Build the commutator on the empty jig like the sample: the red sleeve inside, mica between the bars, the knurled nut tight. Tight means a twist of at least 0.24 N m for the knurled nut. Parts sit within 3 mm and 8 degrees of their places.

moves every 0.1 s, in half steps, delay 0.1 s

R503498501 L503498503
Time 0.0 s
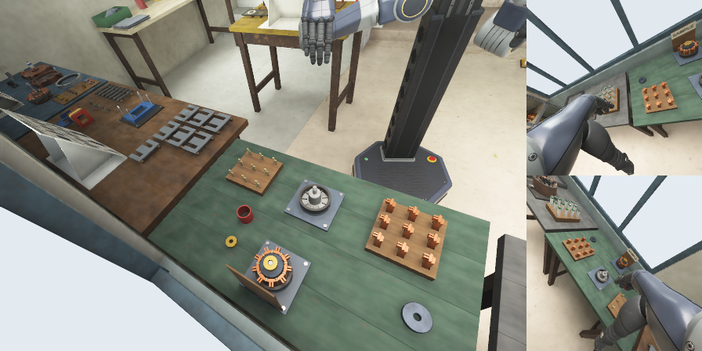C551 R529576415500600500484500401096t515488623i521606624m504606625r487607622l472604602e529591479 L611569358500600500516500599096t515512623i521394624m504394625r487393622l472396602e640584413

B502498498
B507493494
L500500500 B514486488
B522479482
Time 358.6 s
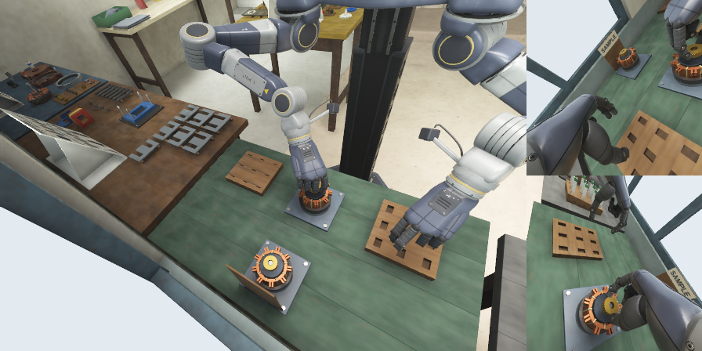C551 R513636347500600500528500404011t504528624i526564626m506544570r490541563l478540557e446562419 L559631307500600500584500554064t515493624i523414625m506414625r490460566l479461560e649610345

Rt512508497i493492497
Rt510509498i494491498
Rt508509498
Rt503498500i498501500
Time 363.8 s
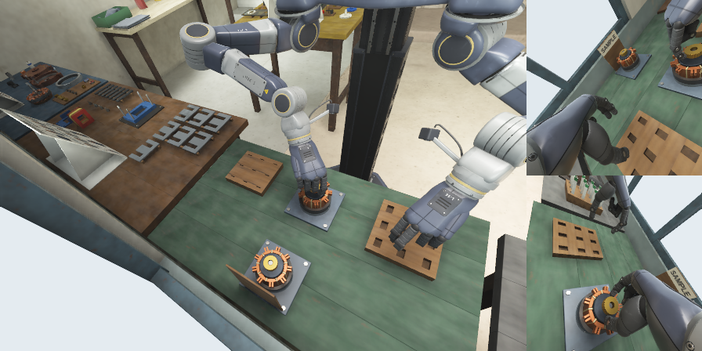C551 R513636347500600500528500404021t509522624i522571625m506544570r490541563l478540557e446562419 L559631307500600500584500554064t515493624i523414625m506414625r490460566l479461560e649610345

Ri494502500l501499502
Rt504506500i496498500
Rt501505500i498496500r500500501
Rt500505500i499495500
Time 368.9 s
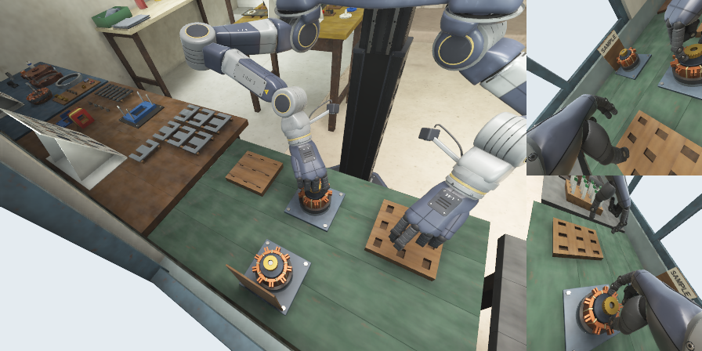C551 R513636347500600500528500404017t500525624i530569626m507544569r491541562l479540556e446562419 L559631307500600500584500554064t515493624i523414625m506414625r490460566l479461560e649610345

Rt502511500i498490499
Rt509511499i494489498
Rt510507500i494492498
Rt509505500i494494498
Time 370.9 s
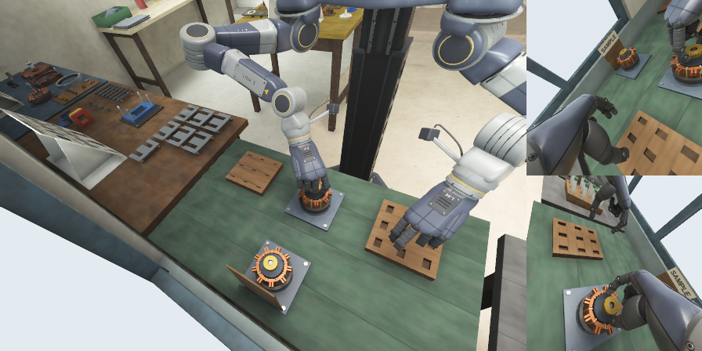C551 R513637347500600500528500404013t497527625i533566626m507544569r491541562l479540556e446562419 L559631307500600500584500554064t515493624i523414625m506414625r490460566l479461560e649610345

Rt507511499i495490498
Rt509510500i494490498
Rt509505500i495493498
Ri494494498
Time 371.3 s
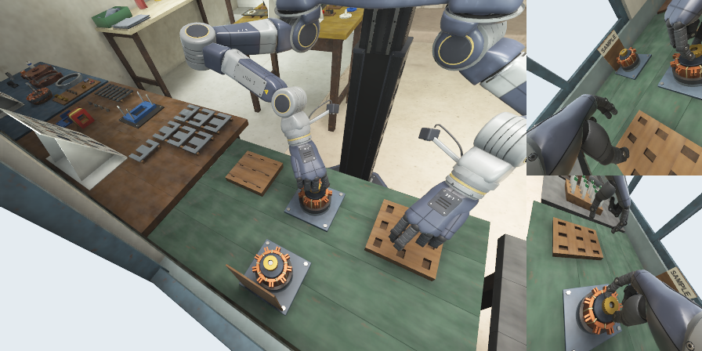C551 R513637347500600500528500404003t499534624i532561625m507544569r491541562l479540556e446562419 L559631307500600500584500554064t515493624i523414625m506414625r490460566l479461560e649610345

Rt509504500i493495498
Rt511504499i492495498
Rt513504498i492495497
Rt514505498i492494497
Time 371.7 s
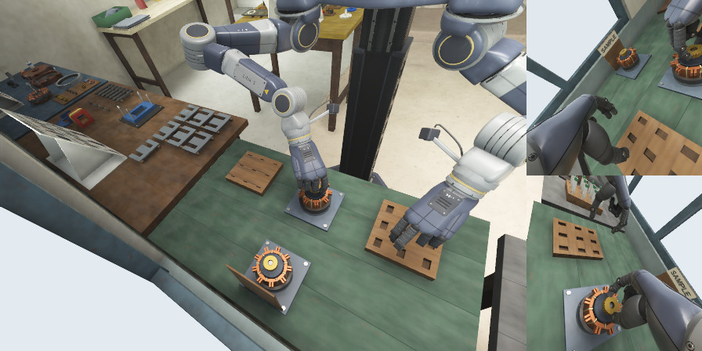C551 R513637347500600500528500404011t504529624i525566626m507544569r491541562l479540556e446562419 L559631307500600500584500554064t515493624i523414625m506414625r490460566l479461560e649610345

Rt513507498i492493498
Rt511509498i494491498
Rt509510498
Rt504498500i498502500
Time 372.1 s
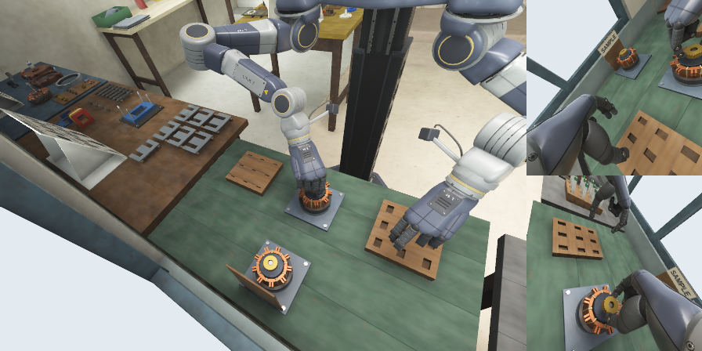C551 R513637347500600500528500404015t513526625i515568626m507544569r491541562l479540556e446562419 L559631307500600500584500554064t515493624i523414625m506414625r490460566l479461560e649610345

Rt503495500i499505500
Rt501495500
Rt494498500i506502500
Rt485502500i514497500
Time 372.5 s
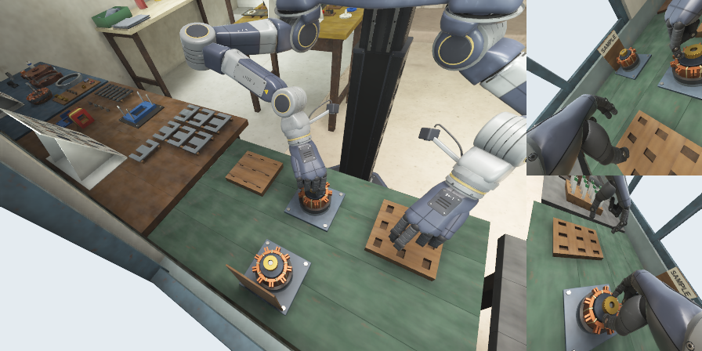C551 R513637347500600500528500404022t516522625i514573626m507544569r491541562l479540556e446562419 L559631307500600500584500554064t515493624i523414625m506414625r490460566l479461560e649610345

Rt482507500i518493500
Rt486510499i513491499
R501500502t495510499i505491499
Rt504510500i497490499
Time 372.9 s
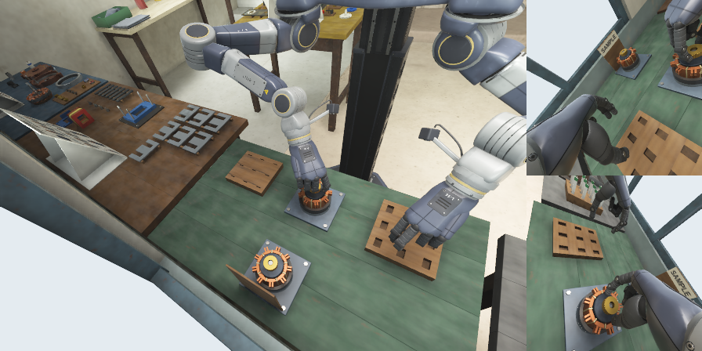C551 R513637347500600500528500404010t496529624i534565625m507544569r491541562l479540556e446562419 L559631307500600500584500554064t515493624i523414625m506414625r490460566l479461560e649610345

Rt508510500i494490498
Rt509506500
Ri495495498
Rt509504500i494495498
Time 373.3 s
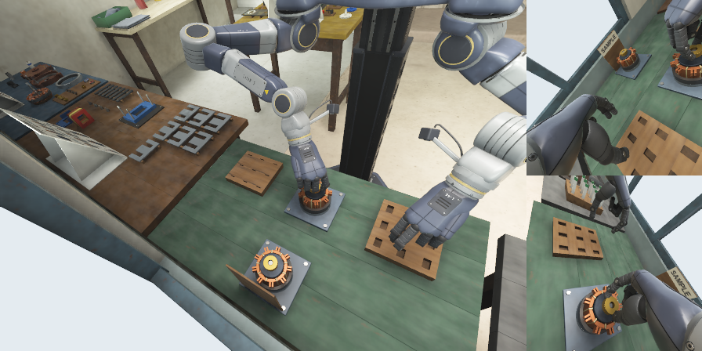C551 R513637347500600500528500404003t499534624i531560625m507544569r491541562l479540556e446563419 L559631307500600500584500554064t515493624i523414625m506414625r490460566l479461560e649610345

Rt511504499i493496498
Rt512504499i492496498
Rt513505498i492495497
Rt513507498i492494498
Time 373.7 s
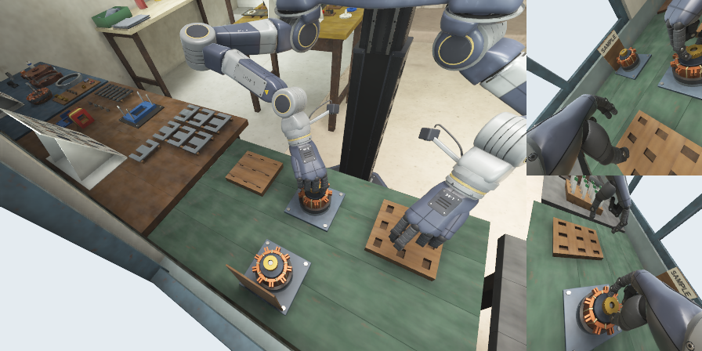C551 R513637347500600500528500404011t505529625i524565626m507544569r491541562l479540556e446563419 L559631307500600500584500554064t515493624i523414625m506414625r490460566l479461560e649610345

Rt512508498i493493498
Rt510510497
Rt505499500i497501500
Rt502496500i498504500
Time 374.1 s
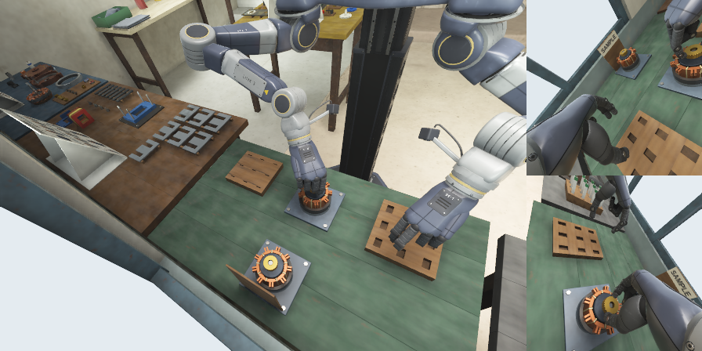C551 R513637347500600500528500404015t515526625i515568625m507544569r491541562l479540556e446563419 L559631307500600500584500554064t515493624i523414625m506414625r490460566l479461560e649610345

Rt501495500i499505500
Rt496497500i503504500
R499500503t489500500i511500500
Rt482506500i516495500
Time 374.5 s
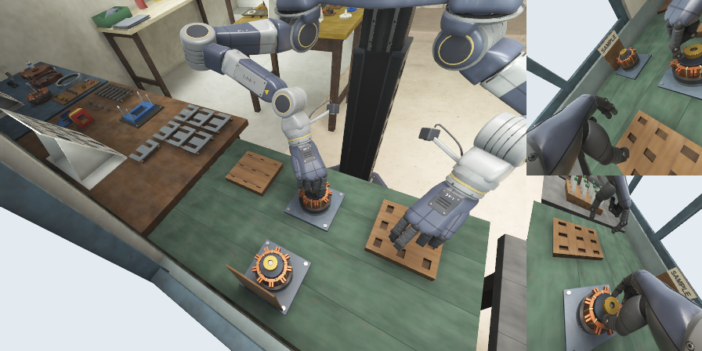C551 R514637347500600500528500404022t514521625i517573626m507544569r491541562l479540556e446563419 L559631307500600500584500554064t515493624i523414625m506414625r490460566l479461560e649610345

Rt483509499i516491499
Rt491510499i508491499
Rt501510500i500491499
Rt507511500i494490499
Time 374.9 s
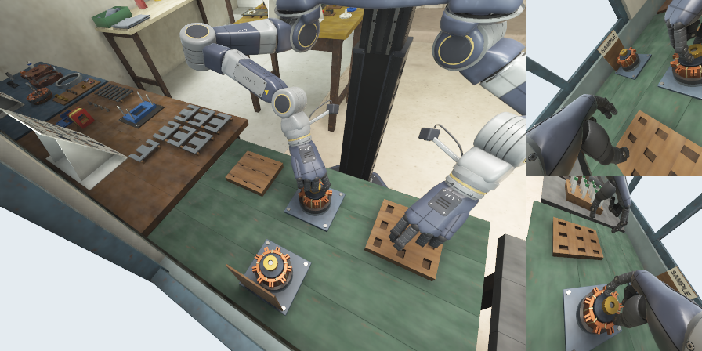C551 R513637347500600500528500404008t496531624i534563625m507544569r491541562l479540556e446563419 L559631307500600500584500554064t515493624i523414625m506414625r490460566l479461560e649610345

Rt508510499i494490498
Rt509505500i495493498
Rt509504500i494494498
Rt511504499i493495497
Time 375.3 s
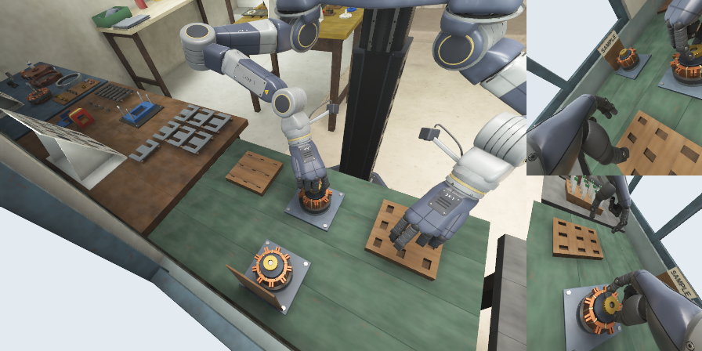C551 R513637347500600500528500404005t499533624i531561625m507544569r491541562l479540556e446563419 L559631307500600500584500554064t515493624i523414625m506414625r490460566l479461560e649610345

Rt512504498i492495497
Rt513505498i492494497
Rt512506498i492493498
Rt511508498i492492498
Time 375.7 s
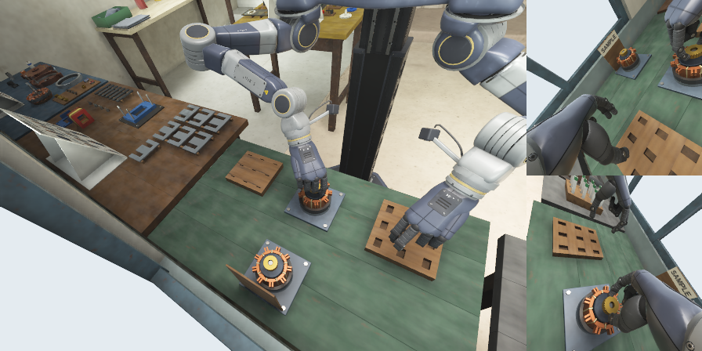C551 R513637347500600500528500404012t507528624i523566625m507544569r491541562l479540556e446563419 L559631307500600500584500554064t515493624i523414625m506414625r490460566l479461560e649610345

Rt510509498
hold
Rt503497500i498502500
Rt502494500i499505500
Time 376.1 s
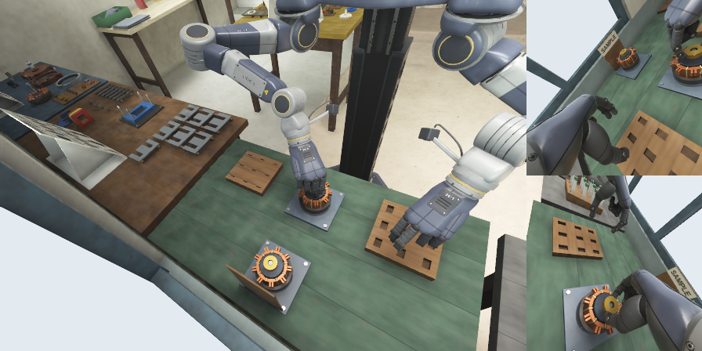C551 R513637347500600500528500404015t516526625i515568625m507544569r491541562l479540556e446563419 L559631307500600500584500554064t515493624i523414625m506414625r490460566l479461560e649610345

Rt499495500i501505500
Rt491498500i507502500
Rt484503500i515497500
Rt482508500i517492500
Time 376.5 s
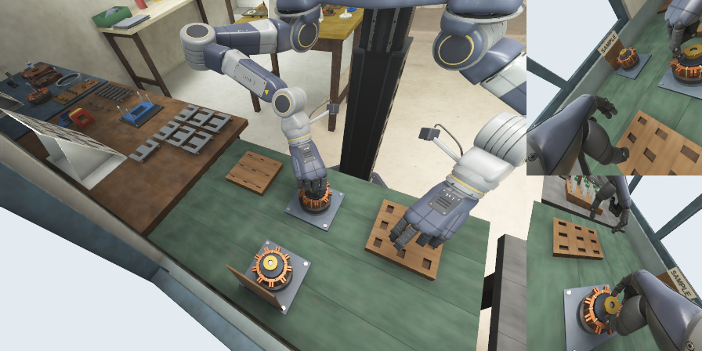C551 R513637347500600500528500404022t511521625i519573626m507544569r491541562l479540556e446563419 L559631307500600500584500554064t515493624i523414625m506414625r490460566l479461560e649610345

Rt488510499i512491499
Rt497510499i503491499
Rt505511499i496490498
Rt508510499i493490498
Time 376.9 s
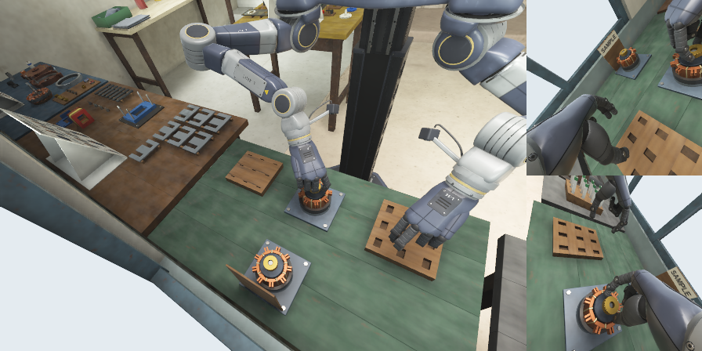C551 R513637347500600500528500404006t497532624i533562625m507544569r491541562l479540556e446563419 L559631307500600500584500554064t515493624i523414625m506414625r490460566l479461560e649610345

Rt508505500
Rt509504500i495494498
Rt509504500i494495498
Rt511504499i493495498
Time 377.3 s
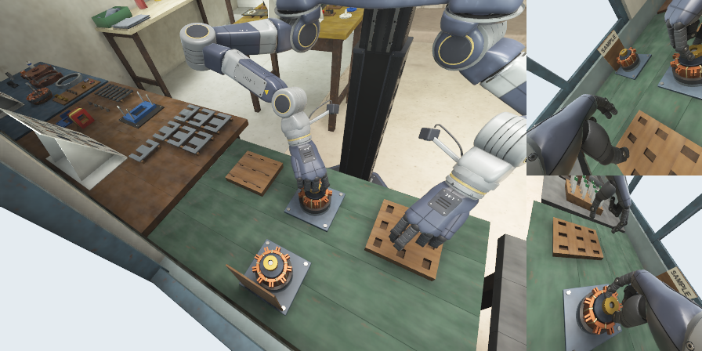C551 R513637347500600500528500404005t500532624i530561625m507544569r491541562l479540556e446563419 L559631307500600500584500554064t515493624i523414625m506414625r490460566l479461560e649610345

Rt512505499i492495498
Rt513506498i492494497
Rt513507498i492493497
Rt512509497i493492497
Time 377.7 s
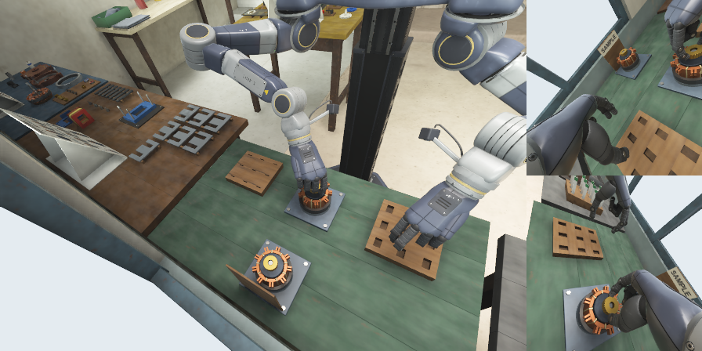C551 R513637347500600500528500404013t507527625i522567625m507544569r491541562l479540556e446563419 L559631307500600500584500554064t515493624i523414625m506414625r490460566l479461560e649610345

Rt510510497i496491498
Rt504499500i497501500
Rt502496500i498504500
R501500502t500495500i499505500
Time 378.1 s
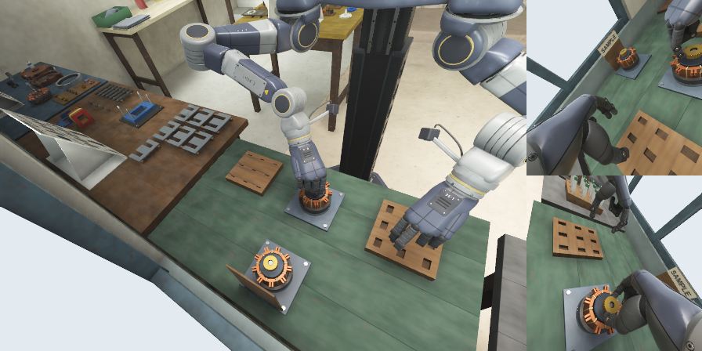C551 R513637347500600500528500404017t516525624i515569625m507544569r491541562l479540556e446563419 L559631307500600500584500554064t515493624i523414625m506414625r490460566l479461560e649610345

Rt495497500i505503500
Rt487501500i512499500
Rt482507500i517493500
Rt484509500i515491500
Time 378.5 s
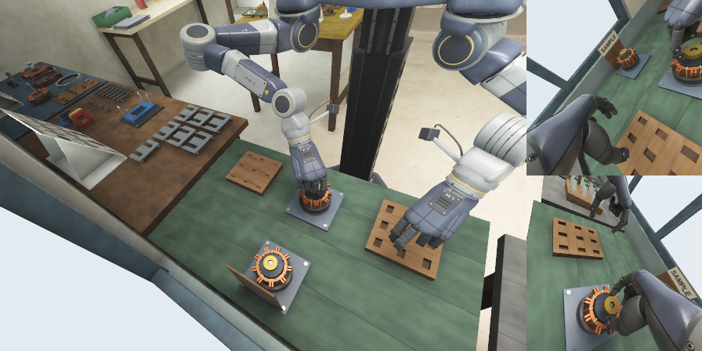C551 R513637347500600500528500404021t507522625i523572625m507544569r491541562l479540556e446563419 L559631307500600500584500554064t515493624i523414625m506414625r490460566l479461560e649610345

Rt493510500i507491500
Rt502510500i498491499
Rt508511500i493490498
Rt509507500
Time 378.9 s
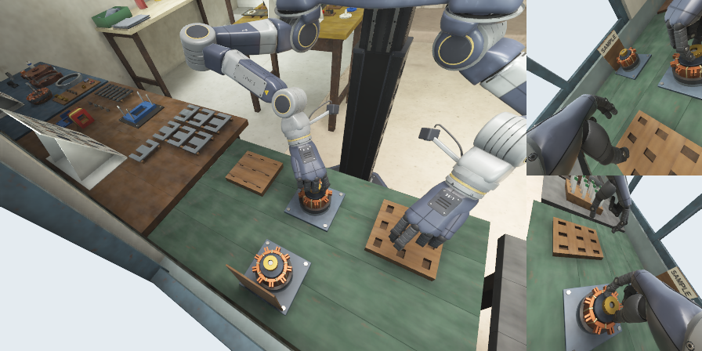C551 R513637347500600500528500404004t497533625i532561625m507544569r491541562l479540556e446563419 L559631307500600500584500554064t515493624i523414625m506414625r490460566l479461560e649610345

Rt509505500i495494498
Rt510504500i495494498
Rt510504499i493495498
Rt511505498i492495497
